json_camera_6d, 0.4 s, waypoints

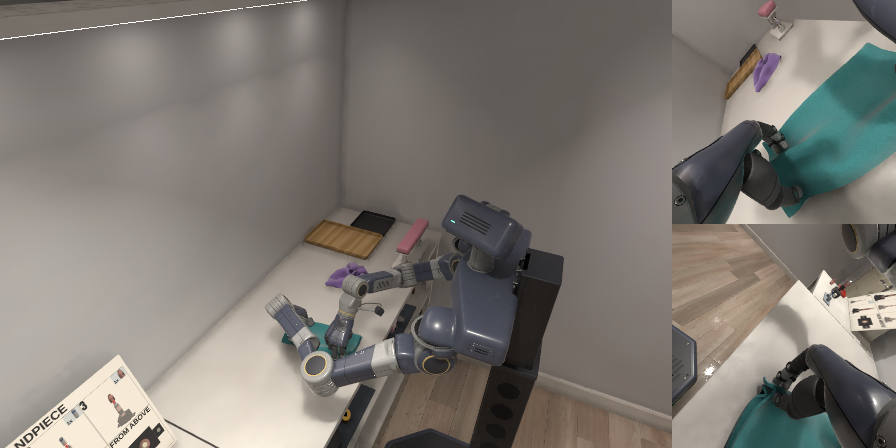R 17 435 1519, -5 81 59, -43 51 -74, 8, tips 14 34 125, 25 56 127, 7 59 126, -10 41 59, -22 42 52. L -142 384 1616, -12 83 55, -42 46 -78, 57, tips 15 -10 124, 23 -82 125, 6 -82 125, -10 -41 64, -21 -39 58. Base. Camera 1179, 2 -86 -51
{"right": {"position": [0.017, 0.435, 1.519], "rotation": [0.902, 0.291, -0.319, -0.428, 0.513, -0.744], "gripper": 0.008, "thumb": [0.014, 0.034, 0.125], "index": [0.025, 0.056, 0.127], "middle": [0.007, 0.059, 0.126], "ring": [-0.010, 0.041, 0.059], "little": [-0.022, 0.042, 0.052]}, "left": {"position": [-0.142, 0.384, 1.616], "rotation": [0.900, 0.320, -0.295, -0.420, 0.460, -0.783], "gripper": 0.057, "thumb": [0.015, -0.010, 0.124], "index": [0.023, -0.082, 0.125], "middle": [0.006, -0.082, 0.125], "ring": [-0.010, -0.041, 0.064], "little": [-0.021, -0.039, 0.058]}, "base": [0.000, 0.000, 0.000]}

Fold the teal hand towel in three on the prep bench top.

{"right": {"position": [0.014, 0.432, 1.510], "rotation": [0.902, 0.291, -0.319, -0.429, 0.513, -0.744], "gripper": 0.041, "thumb": [0.015, 0.020, 0.125], "index": [0.024, 0.075, 0.125], "middle": [0.007, 0.074, 0.125], "ring": [-0.010, 0.040, 0.066], "little": [-0.021, 0.040, 0.058]}, "left": {"position": [-0.142, 0.386, 1.616], "rotation": [0.900, 0.321, -0.296, -0.421, 0.456, -0.784], "gripper": 0.055, "thumb": [0.016, -0.010, 0.124], "index": [0.023, -0.081, 0.125], "middle": [0.006, -0.081, 0.125], "ring": [-0.010, -0.041, 0.065], "little": [-0.021, -0.039, 0.059]}, "base": [0.000, 0.000, 0.000]}
